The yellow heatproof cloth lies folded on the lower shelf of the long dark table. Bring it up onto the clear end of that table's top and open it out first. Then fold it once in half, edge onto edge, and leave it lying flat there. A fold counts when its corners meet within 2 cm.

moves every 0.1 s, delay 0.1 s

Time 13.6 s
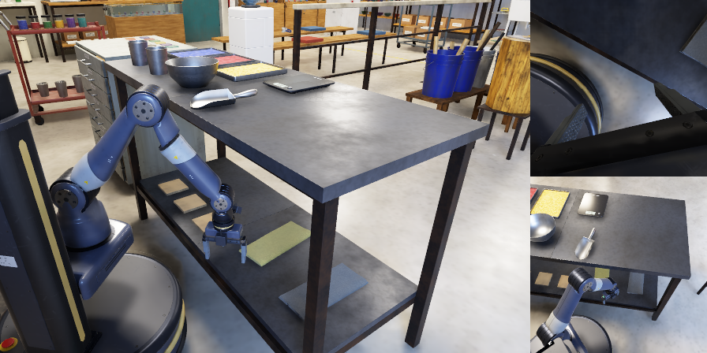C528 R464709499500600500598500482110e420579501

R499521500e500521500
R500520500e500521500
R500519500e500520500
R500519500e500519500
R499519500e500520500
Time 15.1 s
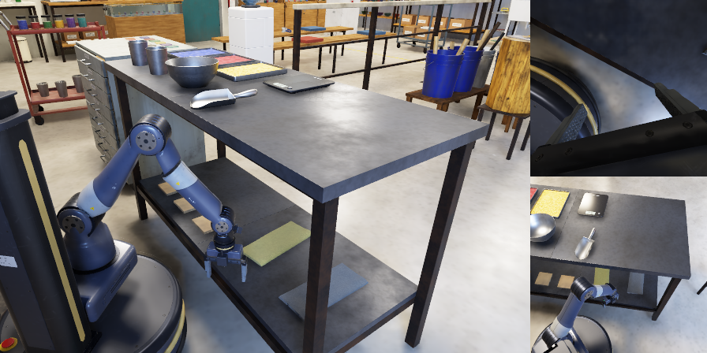C528 R465727500500600500599500484109e419598501

R511500524500489500500
R516500534500484500500
R520500543500479500500
R522500549500477500500
R524499551500476499500
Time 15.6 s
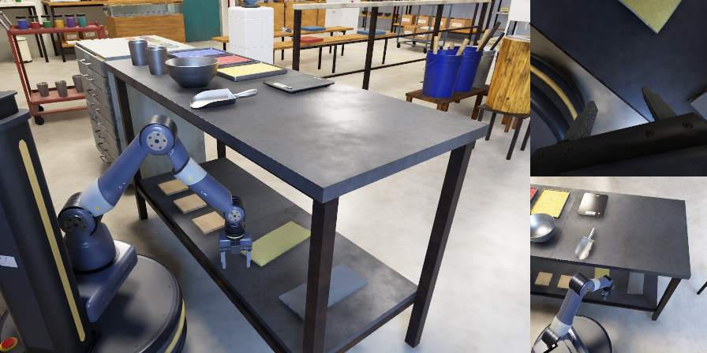C528 R474727519499600500599501516072e422603512

R524499551501476499500
R524500551501476500500
R524500550500476500500
R521499544500479499500
R517499538501482499500
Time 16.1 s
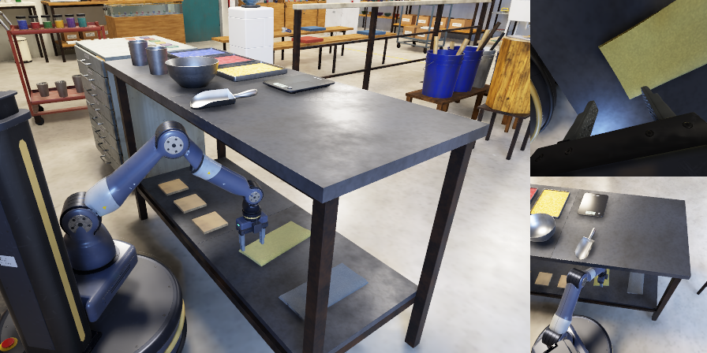C528 R488727546500600499582501557072e427613527

R512500527501487500500
R508500516500492500500
R504499508
hold
hold
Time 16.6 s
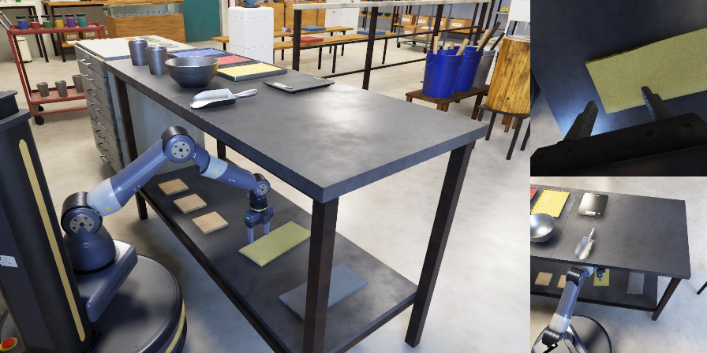C528 R492727555500600500573500568072e429618531

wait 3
R499499499
hold
hold
R500499500
hold
R500500500
R500502500
R500505499
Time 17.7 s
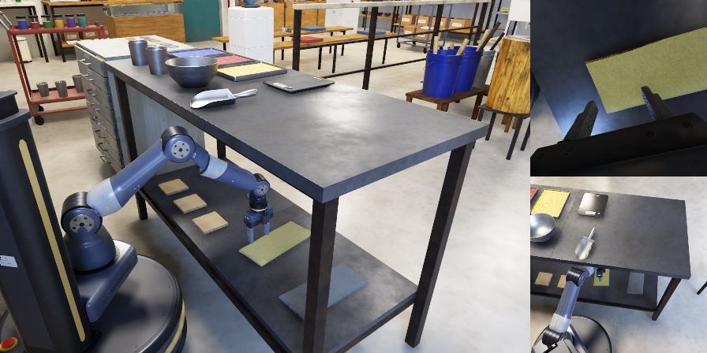C528 R492728554500600500573500568072e429618531

R501511499
R501515499
R501517499501501500500
R501519499
R501517500
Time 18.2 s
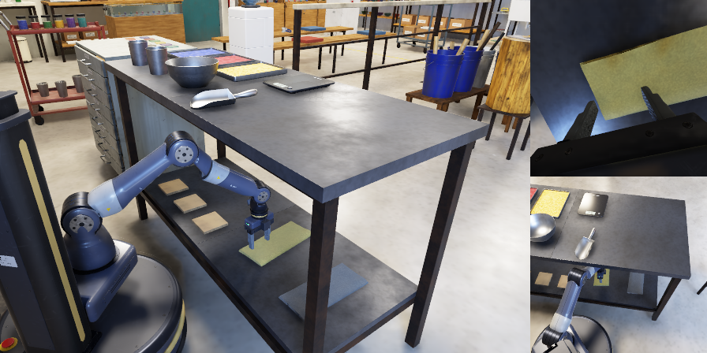C528 R492736554500600500574500567072e432623531

R500513500
R500508500
R500505500
R500502500
hold
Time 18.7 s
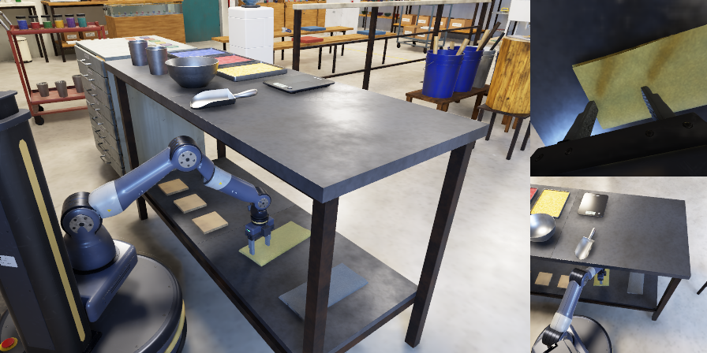C528 R493741554500600500574500567072e433626532

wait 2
R499501500
R499503500
R500505500
R500505500
R500505500
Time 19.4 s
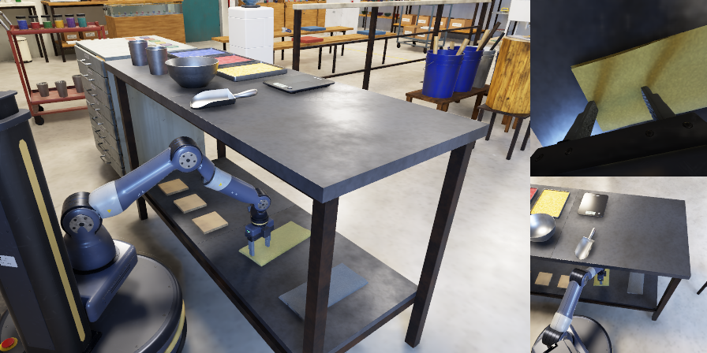C528 R493743554500600500574500567072e434628532

R500504500
R500504500
R500499500
hold
hold
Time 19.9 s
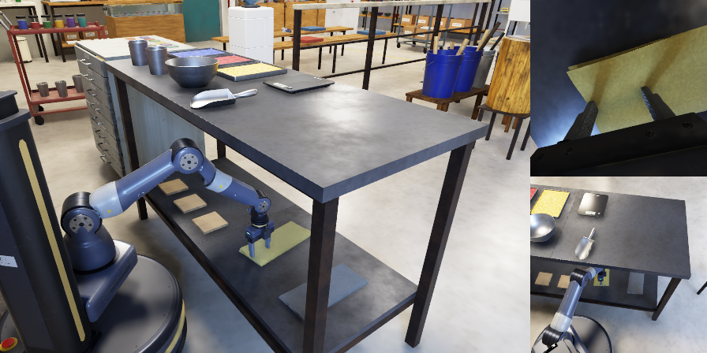C528 R493744554500600500574500568072e434628532

hold
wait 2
R499500500500500500490
R499500500500500499490
R500501500500500499490
R500502500500500500490
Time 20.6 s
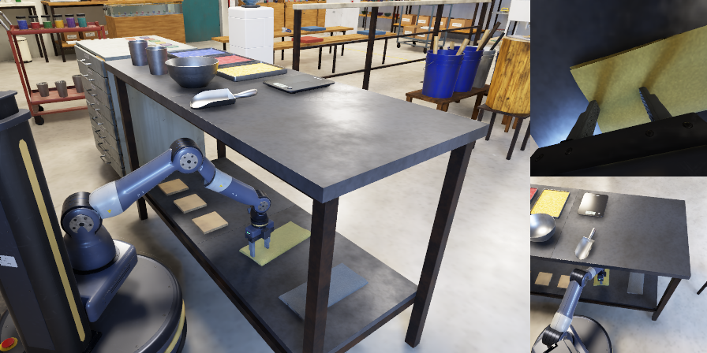C528 R492744554500600500574499567062e434628532

R500501500500500500490
R500501500500500500490
R499502500500500500490
R499502500500500500490
R499501500500500500490
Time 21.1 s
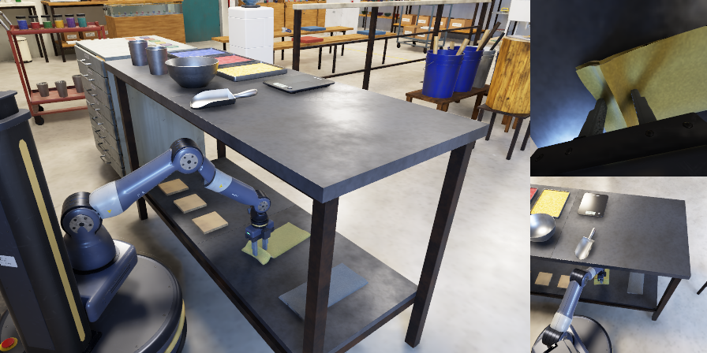C528 R493744554500600500574500567037e434628532

R500501499500500500490
R500502499500500500490
R499502500500500500490
R499502500500500500490
R499502500500500500492
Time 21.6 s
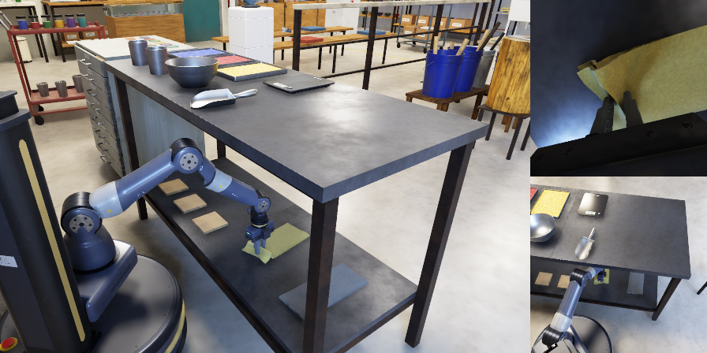C528 R493744554500600500574500567015e434628532

R499502499500500500492
R499502499500500500494
R500502500500500500494
R500502500500499500494
hold
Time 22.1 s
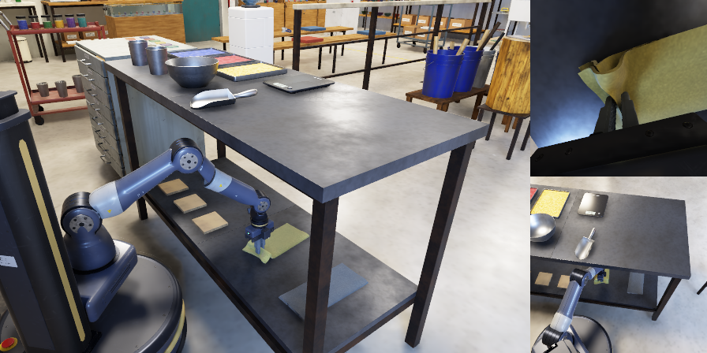C528 R493744554500600500574500567011e434628532

hold
hold
R499501500
hold
hold
R500502499
hold
hold
hold
R499502500
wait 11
R499497499
R498494499
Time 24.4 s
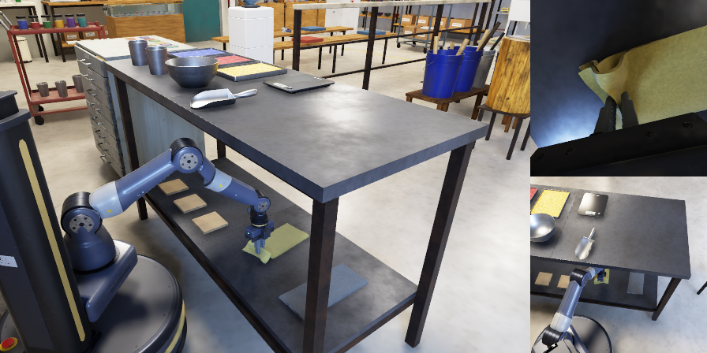C528 R493744554501600500574500568011e434628532

R497489497501500501500
R494482495
R488474491500501500500
R481469486500502500500
R473465480500503500500
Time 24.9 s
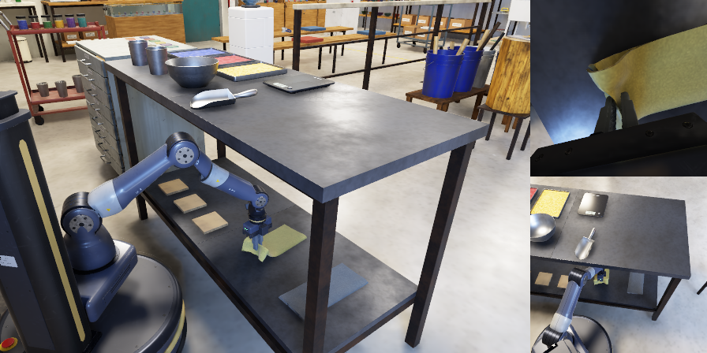C528 R488735551500600501575500566011e429616529

R467465475500505501500
R467465470500508501500
R469465465500510501500
R472464461499513501500
R475464458499517501500
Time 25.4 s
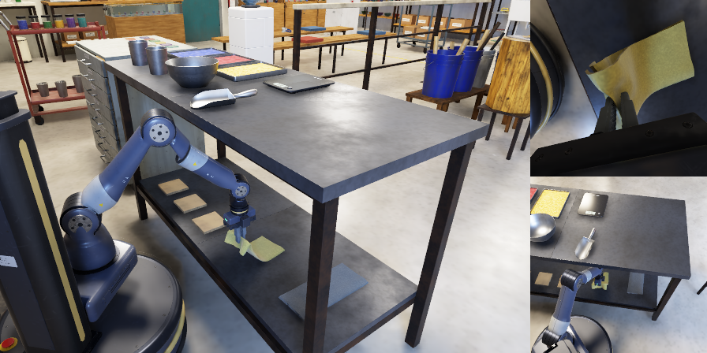C528 R471716535500600501583499556011e413595518

R478464455500519500500
R480464454500520500500
R483464454499521501500
R485464454499522501500
R489462453499523501500
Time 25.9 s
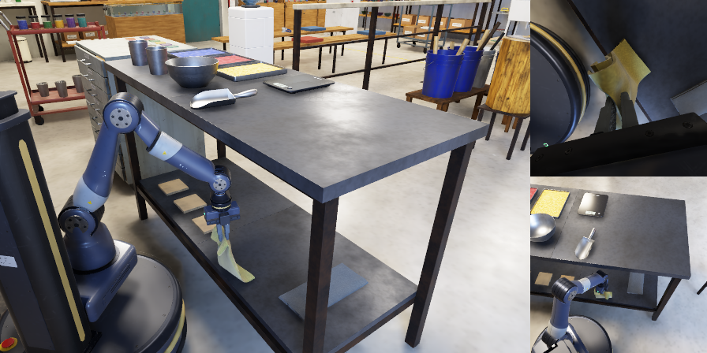C528 R460696511500600501597500523011e394582504

R491462453499523501500
R493461452499523501500
R494461453500524501500
R494460453500524501500
R495459455499524500500
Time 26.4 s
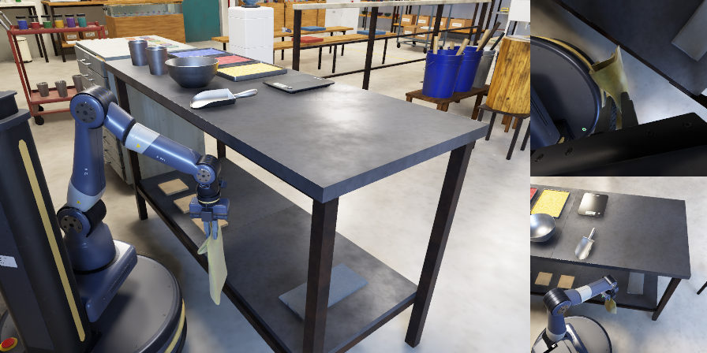C528 R455675486500600502598501481011e381577497

R498457458499523500500
R501454463499522501500
R504450468499521501500
R507448473500520501500
R509446475500520500500
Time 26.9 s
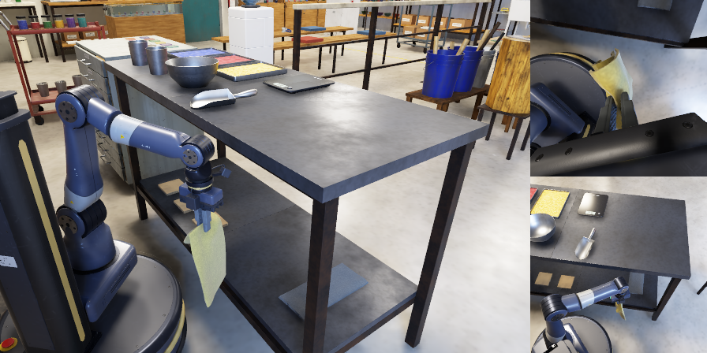C528 R455650466500600501583501444010e378576494

R509446477500520500500
R508451479500518500500
R507460483500515501500
R506471488500511501500
R504481492500507500500
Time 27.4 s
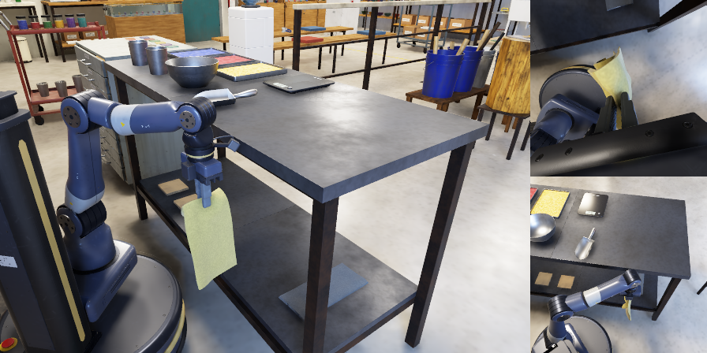C528 R459625454499600501561501421010e385579489

R502491496
hold
hold
hold
hold
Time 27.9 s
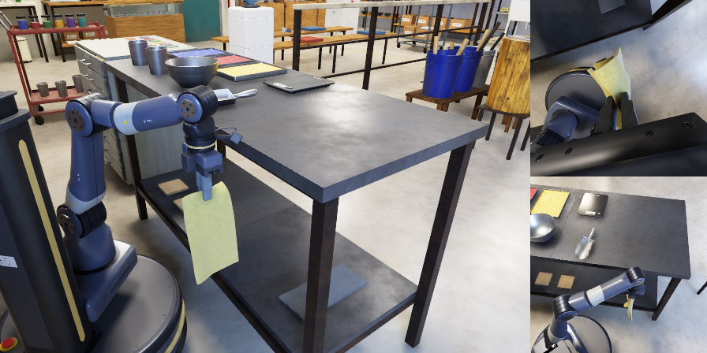C528 R460621453500600501558501419010e386579488

R500500501500501500500
R500500502
hold
hold
hold
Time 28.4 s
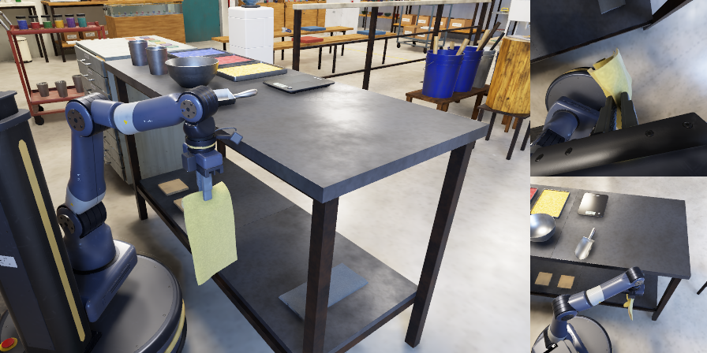C528 R460621453500600501558501418010e386579488

hold
hold
R500496501e500496500
R499492501e500492500
R499489500e500488500
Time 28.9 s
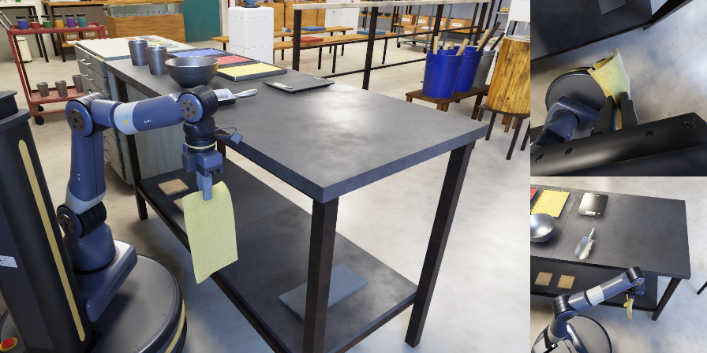C528 R460620453500600501558501418010e386578488

R500486500e500486500
R500483500e500483500
R500480501e500481500
R499477501e500480500
R499475501e501480500
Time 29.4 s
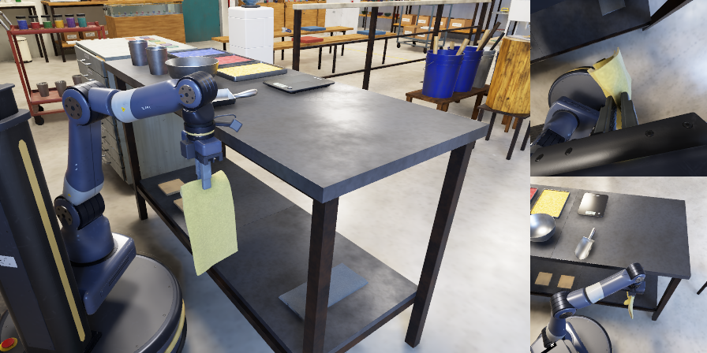C528 R460611453500600501558501418010e386568488

R500475500e501480500
R500477500e501480500
R500479500e500479500
R500480501e500479500
R500479501e500479500
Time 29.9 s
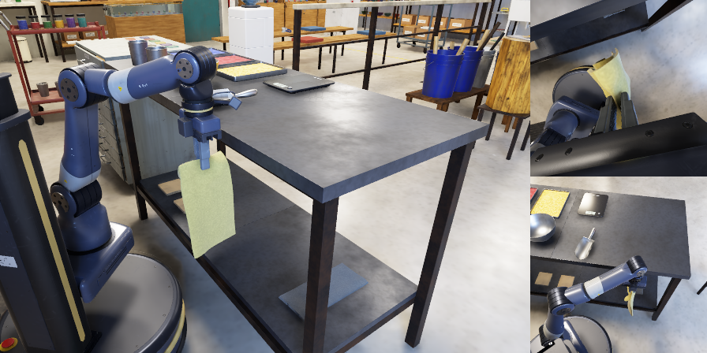C528 R460599453500600501558501418010e386557488

R499479500e500479500
R499479500e500479500
R500478501e500479500
R500478501e500480500
R500478500e500480500
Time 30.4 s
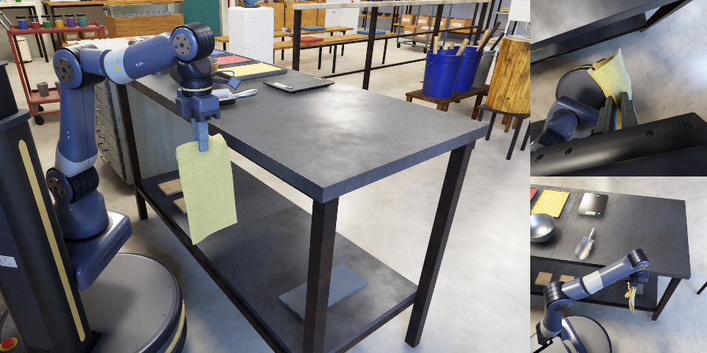C528 R460587453500600501558501418010e386545488

R499480500e500480500
R499481501e500479501
R500479501e500479500
R500479501e500479500
R499478500e500479500
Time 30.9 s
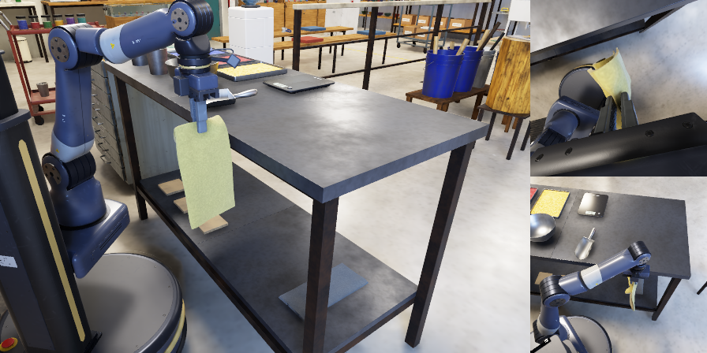C528 R460576453500600501558501418010e386534488

R499478500e500479500
R500479500e500479500
R500478501e500479500
R500479501e500479500
R499478501e500479500
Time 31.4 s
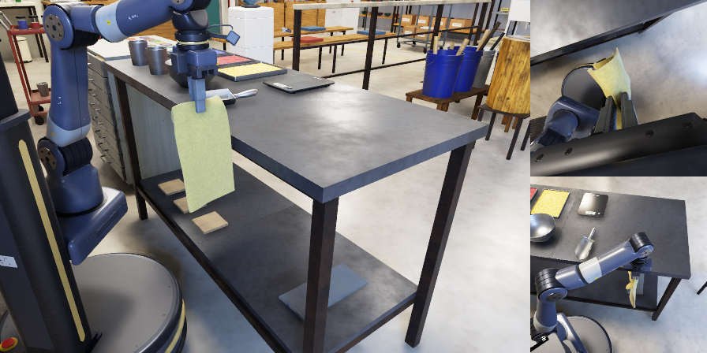C528 R460564453500600501558501418010e386522488

R499479501e500480500
R500480500e500480500
R500479500e500479500
R499478501e500479500
R499479501e500479501
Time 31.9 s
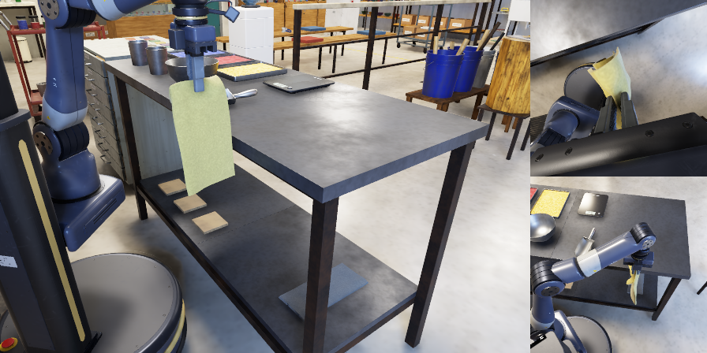C528 R460553453500600501558501418010e386511488

R500481501e500480500
R500480500e500480500
R499478501e500480500
R499479501e500480500
R500479501e500480500
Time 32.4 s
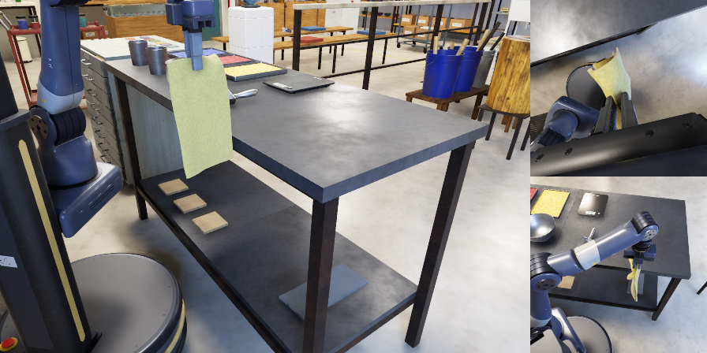C528 R460541453500600501558501418010e386500488

R500480500e500480500
R500479500e500479500
R499478501e500479500
R499479501e500479500
R499480501e500479500
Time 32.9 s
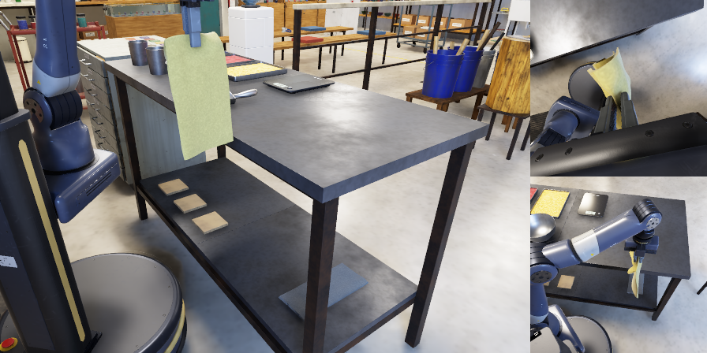C528 R460530453500600501558501418010e386489488

R500482500e499479501
R500485501e499480501
R499488501e499485501
R499492501e500491500
R500495500e500496500
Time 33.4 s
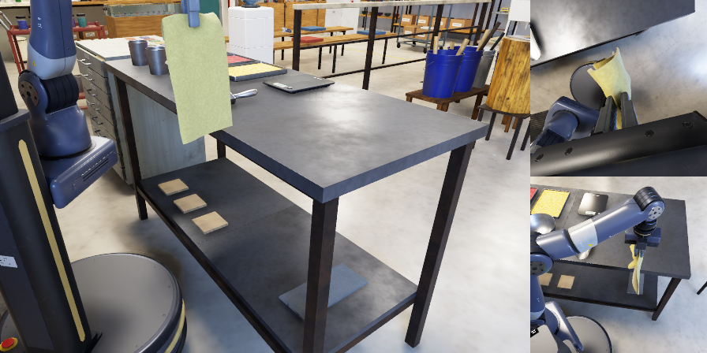C528 R460522453500600501558501418010e386480488

hold
hold
R499499501
hold
hold
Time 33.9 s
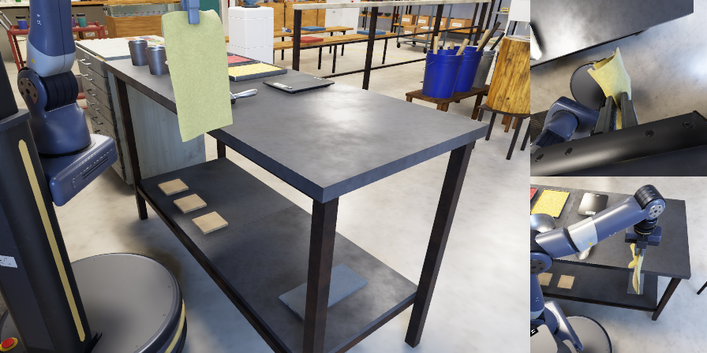C528 R460522453500600501558501418010e386479488

R505498499497501498500
R511498497494501496500
R521498495490501493500
R530498492485501490500
R538497489481500487500
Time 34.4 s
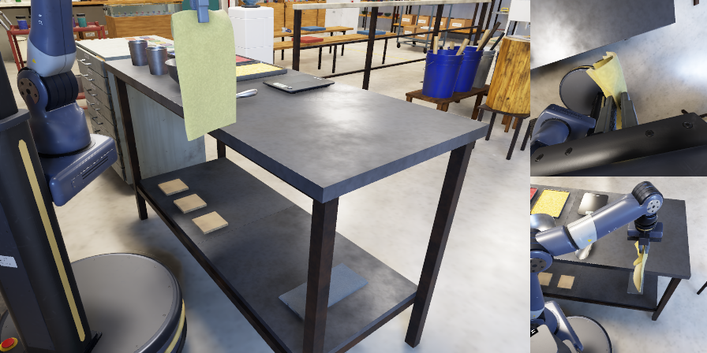C528 R469521450509599486556484419010e387480490

R543495487479500485500
R545494488478500484500
R546494490479500484500
R548496494481500486500
R550499498483500488500
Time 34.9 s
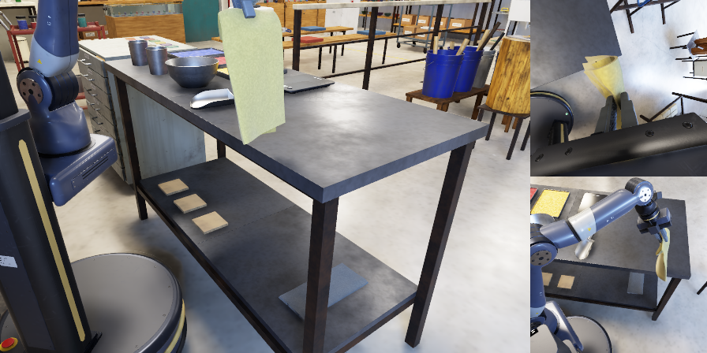C528 R494519444532582452547442433010e394482493

R552502504486500490500
R554504509489500492500
R555505512491500493500
R554507514492499494500
R549508514492499494500
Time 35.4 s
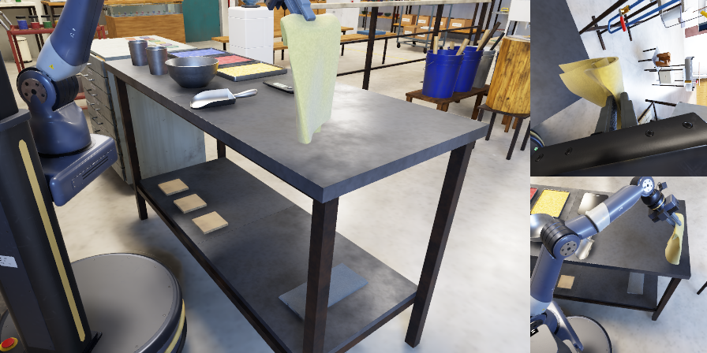C528 R523522448542566438538425446010e415496495

R543511515494500495500
R528515518
R512520521501500500500
R494521526505500504500
R481523532510499507500
